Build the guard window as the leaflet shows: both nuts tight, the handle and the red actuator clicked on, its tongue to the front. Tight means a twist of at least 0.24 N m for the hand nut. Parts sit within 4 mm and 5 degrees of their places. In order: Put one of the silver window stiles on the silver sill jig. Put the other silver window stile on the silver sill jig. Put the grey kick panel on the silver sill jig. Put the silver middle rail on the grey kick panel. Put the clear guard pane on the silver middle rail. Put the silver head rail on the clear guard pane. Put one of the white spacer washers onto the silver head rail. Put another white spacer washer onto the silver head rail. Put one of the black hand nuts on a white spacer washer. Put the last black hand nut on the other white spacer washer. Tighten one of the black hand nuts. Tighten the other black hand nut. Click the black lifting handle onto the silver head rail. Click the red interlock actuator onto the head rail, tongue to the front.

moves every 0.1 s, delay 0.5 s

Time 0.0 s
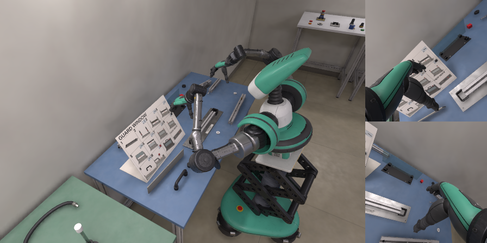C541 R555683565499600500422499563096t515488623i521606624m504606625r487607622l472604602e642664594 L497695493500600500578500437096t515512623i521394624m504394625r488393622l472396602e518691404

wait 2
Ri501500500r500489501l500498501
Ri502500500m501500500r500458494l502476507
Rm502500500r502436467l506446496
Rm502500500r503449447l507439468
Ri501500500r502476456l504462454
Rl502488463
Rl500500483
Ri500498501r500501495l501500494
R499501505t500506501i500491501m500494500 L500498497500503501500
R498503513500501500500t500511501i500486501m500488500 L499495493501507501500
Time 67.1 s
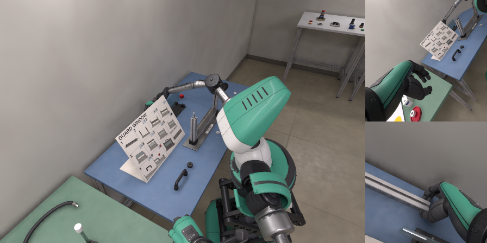C541 R440751559487597477412500548025t515526624i524566626m507566625r490540558l479540552e545678537 L500680325486597522551526418016t515469624i524438625m506438625r490459566l478461560e581692286

R517499530
R517500530
R516499528
R513499522
R508498515
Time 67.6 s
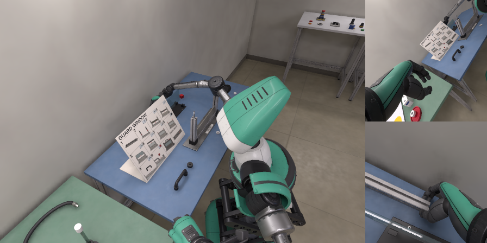C541 R449751575488597477412501548025t515526624i524566626m507566625r490541557l478541551e549683539 L500680325486597522551526418016t515469624i524438625m506438625r490459566l478461560e581692285

R504499508
hold
hold
hold
Rt501508499i499496499m499496499
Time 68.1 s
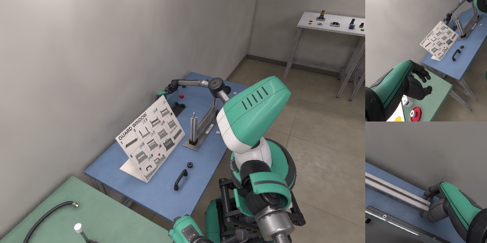C541 R456751588488596477412501548025t515526624i524566626m507566625r490542556l478542551e548685539 L500680325486597521551526418016t515469624i524438625m506438625r490459566l478461560e581692286

Rt501500500i500499500m500499500
Rt500499500i500501500m500501500
Rt500499500i500502500m500502500
Rt500499500i500503500m500503500
Rt500498500i500503500m500503500
Rt500492500i500509500m500508500r500499504l500499503
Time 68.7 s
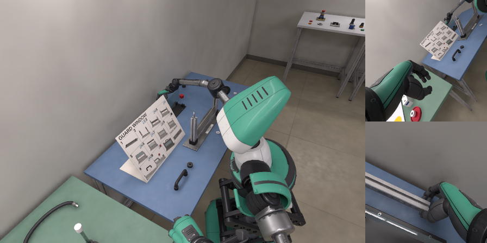C541 R457751589488597477412500548027t515524625i524566626m507567626r490542556l478542551e548685538 L500680325486597521551526418016t515469624i524438625m506438625r490459566l478461560e581692286

Rt500493500
Rt500496500r500499507l501498506
Rm500502500l501499503
Rr500500504
Rr500500502l500500502
R500497500r500500502
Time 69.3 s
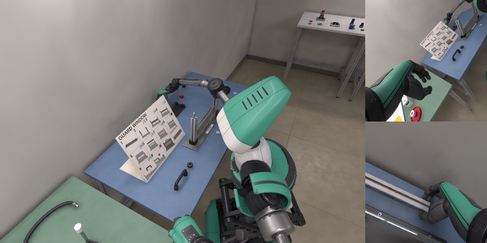C541 R457751589488597477412501548042t515518625i524575626m507575626r490541559l478541553e548685538 L500680325486597521551526418016t515469624i524438625m506438625r490459566l478461560e581692286

R500493500
R500482499r500500501l500500502
R500469497
R499456491
R498450483501500500500
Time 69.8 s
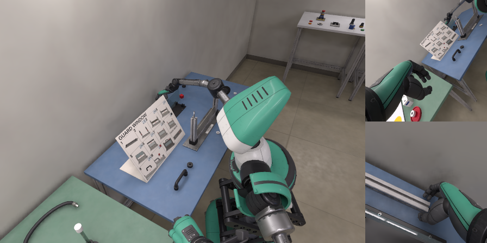C541 R457750589488597477412501548045t515517625i524577626m507577626r490541565l478540557e548685538 L500680325486597521551526418016t515469624i524438625m506438625r490459566l478461560e581692286

R495449473502499499500
R494452464503499498500
R492458456504500498500
R489464450505500498500
R485474449506499496500
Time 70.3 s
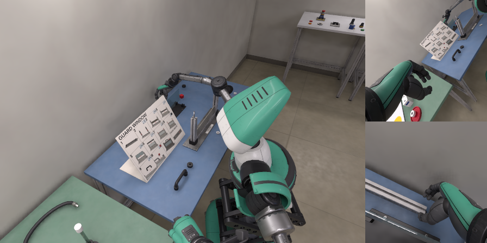C541 R456734586488597478412500548045t515517625i524577626m507577626r490541566l478540559e554682540 L500680325486597522551526418016t515469624i524438625m506438625r490459566l478461560e581692285

R480486451508499495500
R477504464509499494500
R477525483509499495500
R481541500507499496500
R487550510505499497500
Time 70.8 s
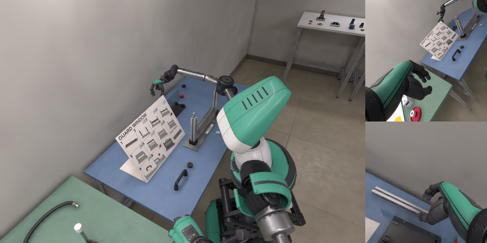C541 R452714565491599486412499548045t515517625i524577626m507577626r490541566l478540559e559681541 L500680325486597521551526418016t515469624i524438625m506438625r490459566l478461560e581692285

R493546512
R497535509501500500500
R499519505
R500508502
hold
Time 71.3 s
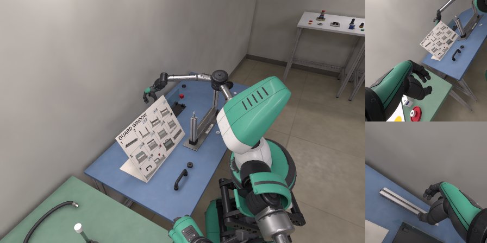C541 R442727557500600499412500547045t515517625i524577626m507577626r490541566l478540559e548671536 L500680325486597521551526418016t515469624i524438625m506438625r490459566l478461560e581692285

hold
hold
R501504500
R501510500
R501519500
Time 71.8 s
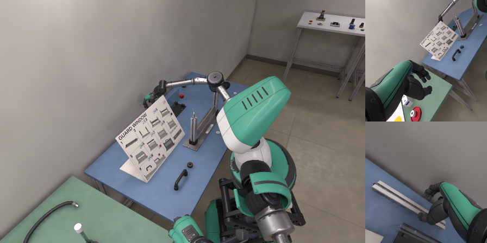C541 R441737559500600500412500547045t515517625i524577626m507577626r490541566l478540559e545673536 L500680325486597522551526418016t515469624i524438625m506438625r490459566l478461560e581692285

R500524499
R500524499
R500520500
R501514500
R501508500
R500503500
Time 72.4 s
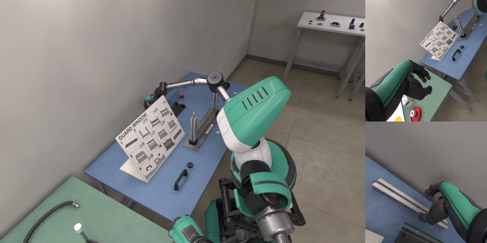C541 R441742559500600500412500547045t515517625i524577626m507577626r490541566l478540559e544674536 L500680325486597522551526418016t515469624i524438625m506438625r490459566l478461560e581692285

hold
hold
hold
Rt500506500i500494500m500494500
hold
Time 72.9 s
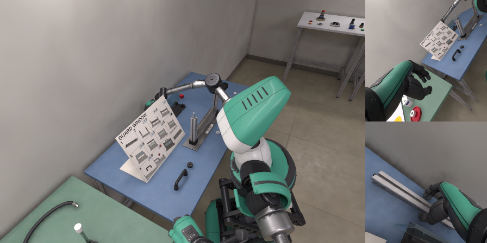C541 R441750559500600500412500547045t515517625i524577626m507577626r490541566l478540559e543675535 L500680325486597521551526418016t515469624i524438625m506438625r490459566l478461560e581692286

Rt500506500i500494500m500494500
Rt500506500i500494500m500494500
Rt500505500i500494500m500494500
Rt500505500i500494500m500494500
Rt500504499i499497499m500498499
Rt501511497i499495498m499496498r500500499l501500499
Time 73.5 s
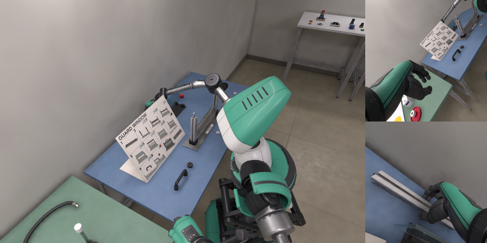C541 R441750559500600500412500547034t515522625i524571626m507571626r490541566l478540559e543675535 L500680325486597522551526418016t515469624i524438625m506438625r490459566l478461560e581692286

Rt501517495i499493498m499493497r500500497l501500497
Rt502519495i499491498m499492497
R500498500m500491497r500500497
R500495500r500500497l501500498
R500485499500501500500l501501498
R500472499r500500497l500501498
R501457498l500500498
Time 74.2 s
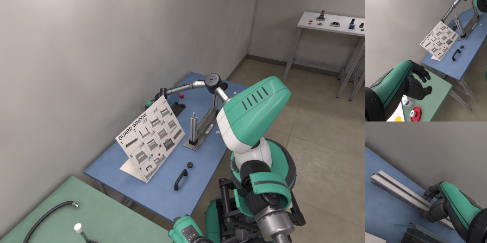C541 R441751559500600500412500547025t515527624i524567625m506567626r490541564l479540558e543675535 L500680325486597522551526418016t515469624i524438625m506438625r490459566l478461560e581692285

R501445498t501518495r500501497l500500498
R501437497500499500500
R501433496r500501498l500501498
R502432493500499500500
R502432491500499500500r499501498
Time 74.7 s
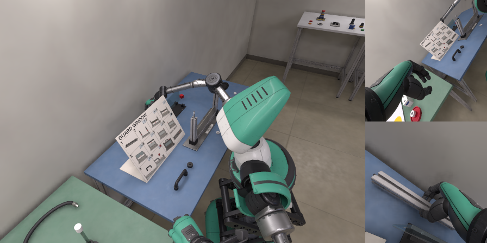C541 R441743559500600500412500548025t515527625i524567626m507567626r490540560l479541554e545673536 L500680325486597521551526418016t515469624i524438625m506438625r490459566l478461560e581692285

R504433489500498500500
R505434486
R506435482500498499500
R506436479500498499500
R508438474500497500500
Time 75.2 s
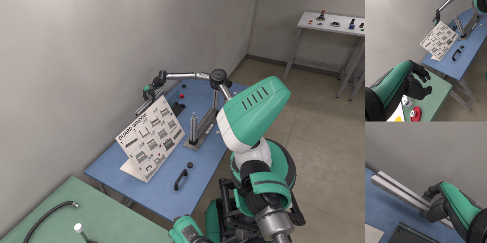C541 R442712557499600500412499547025t515527625i524567626m507567626r490541557l478541552e549666535 L500680325486597521551526418016t515469624i524438625m506438625r490459566l478461560e581692285

R510442470500497500500
R512446464500496500500
R514451459500496500500
R516458453500495500500
R518465448500494500500
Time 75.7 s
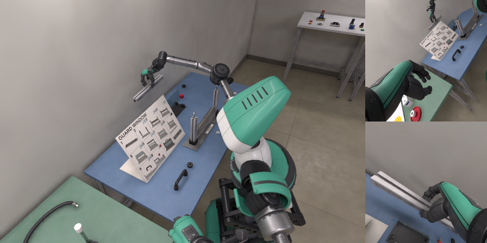C541 R445680549500600500410500544025t515527625i524567626m507567626r490542556l478541551e549655530 L500680325486597521551526418016t515469624i524438625m506438625r490459566l478461560e581692285

R519474444500494499500
R519483441500494499500
R520493439499494499500
R521501438499493500500
R520510440499493500500
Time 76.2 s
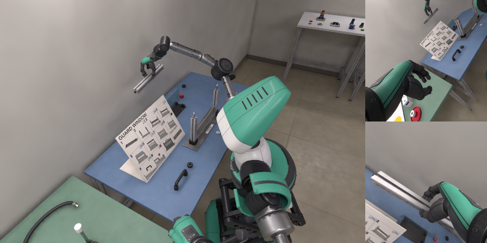C541 R452656528499600501407499537025t515527625i524567626m507567626r490542556l478541551e552645524 L500680325486597521551526418016t515469624i524438625m506438625r490459566l478461560e581692285

R519518442500494500500
R518527445499494500500
R517536450499495499500
R514543460499496499500
R510546471499497500500
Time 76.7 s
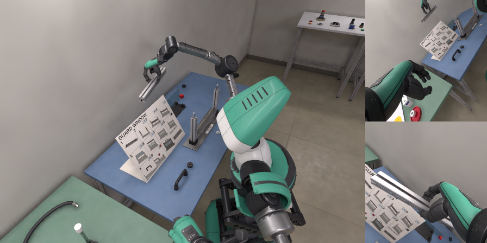C541 R462652498499600501404499526025t515527625i524567626m507567626r490542556l478541551e557641522 L500680325486597521551526418016t515469624i524438625m506438625r490459566l478461560e581692285

R506541482499497500500
R503530490
R502517496
hold
hold
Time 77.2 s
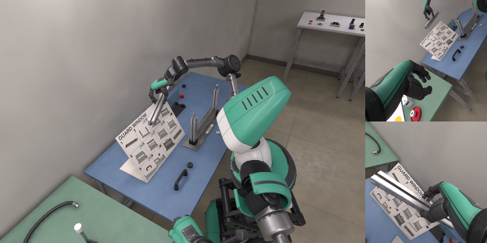C541 R470668474500600502402499518025t515527625i524567626m507567626r490542556l478541551e558642523 L500680325486597522551526418016t515469624i524438625m506438625r490459566l478461560e581692285

hold
hold
R500499500
B500500493
B500501479
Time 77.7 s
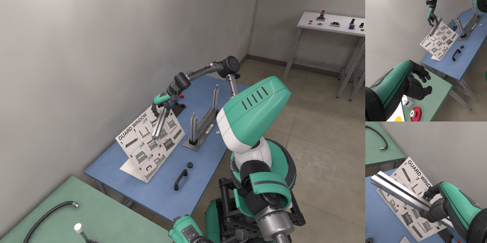C541 R472680470500600501401500516025t515527625i524567626m507567626r490542556l478541551e558644525 L500680325486597522551526418016t515469624i524438625m506438625r490459566l478461560e581692285

B499501463
B499501450
B498501439
B498501429
B498501424
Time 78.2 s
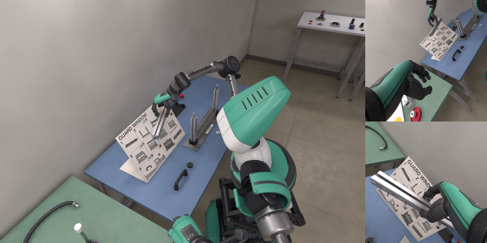C541 R473680473500600501402500518025t515527625i524567626m507567626r490542556l478541551e560644525 L498680327486597522549526417016t515469624i524438625m506438625r490459566l478461560e578692286

B499501422
B498502424
Rt503518495i499490497r500501500 B498501428
B498501437
B499501448
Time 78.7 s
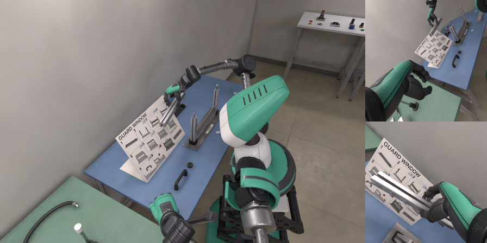C541 R490680497500600501408500539025t515527625i524567626m507567626r490542556l478541551e586644529 L482680349491597524529526408016t515469624i524438625m506438625r490459566l478461560e551692291

B499501462
B500500478
hold
hold
hold
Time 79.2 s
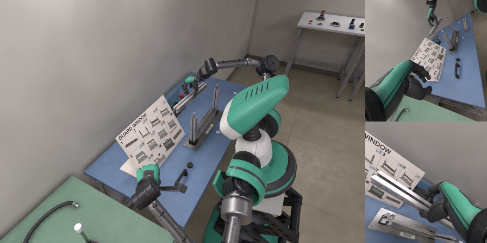C541 R513680518500600501420500560025t515527625i524566626m507567626r490543556l478541551e614644527 L471680376497597525507526404016t515469624i524438625m506438625r490459566l478461560e525692303

R508499504500498500500
R517500511500495500500
R530501520500491500500
R538504525500488500500
R534506521500489500500
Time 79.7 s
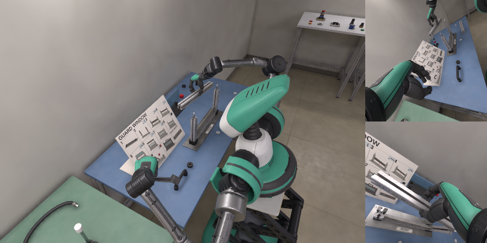C541 R517680521500600501422500563025t515527625i524566626m507567626r490543556l478541551e619644526 L470680380498597526503526403016t515469624i524438625m506438625r490459566l478461560e520692306

R523507514500493500500
R510504506500496499500
R503500502
hold
hold
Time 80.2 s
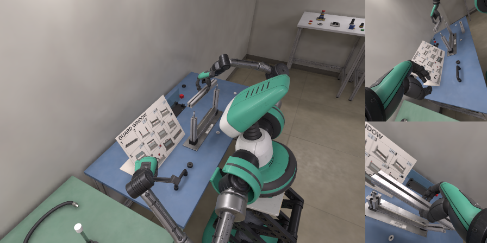C541 R530681530499600501414499551025t515527625i524566626m507566626r490543556l478541551e630663533 L470680380498597526503526403016t515469624i524438625m506438625r490459566l478461560e521692306

hold
hold
hold
R502499500
R502498500
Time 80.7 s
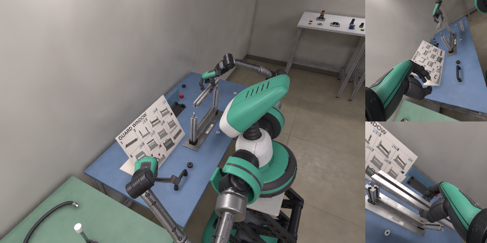C541 R533683532500600501412500547025t516527625i524566626m507566626r490543556l478541551e631669534 L470680380498597526504526403016t515469624i524438625m506438625r490459566l478461560e521692306

hold
hold
hold
R500503500t501518495
R500507500
R500509500
